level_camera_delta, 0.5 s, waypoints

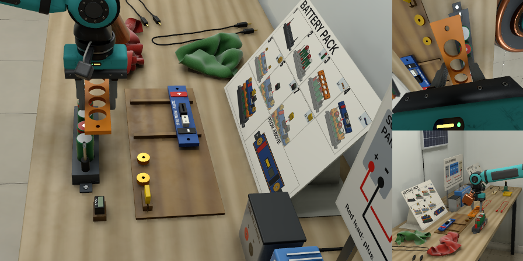R -127 597 749, 0 100 1, -99 0 -16, 47. Camera 719, 7 65 75, 99 -11 0

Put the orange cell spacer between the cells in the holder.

R478508481500500501490
